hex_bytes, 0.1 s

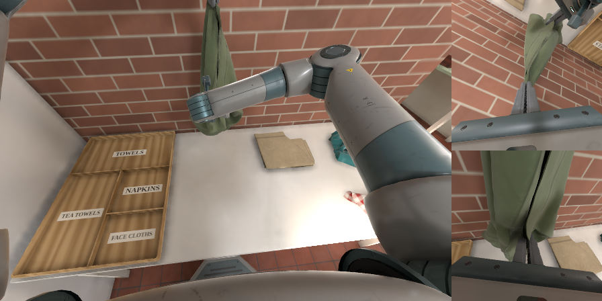R -26 439 586, 16 60 78, 98 0 -21, 5. L -34 83 604, -8 71 70, -77 40 -49, 3. Base. Head -7 51. Camera 1570, 0 78 63, 100 0 0

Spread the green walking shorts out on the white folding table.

800800800800800800F36800800800800800800FA5800800800800800
